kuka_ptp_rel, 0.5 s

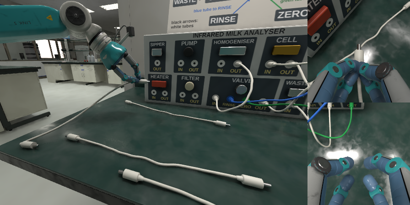R joints 80 102 -57 130 -95 70 9, 448 -368 230, 57 0 -82, -57 -71 -40, 22, tips 0 -18 123, 18 0 123, 0 18 123, -18 0 123. L joints 57 67 -43 104 -88 55 -56, 552 221 131, 41 -57 -71, -29 -82 50, 0, tips 0 4 122, 6 0 123, 0 -9 122, -10 0 122. Torso joints 339. Base. Head 19 19. Camera 166 30 191, 89 31 -33, 32 -95 0

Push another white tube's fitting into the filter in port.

R: GRIP(22.6)
L: PTP_REL {A1 2.23, A2 -1.26, A3 -1.74, A4 -1.20, A5 -9.05, A6 -1.58, A7 12.87}
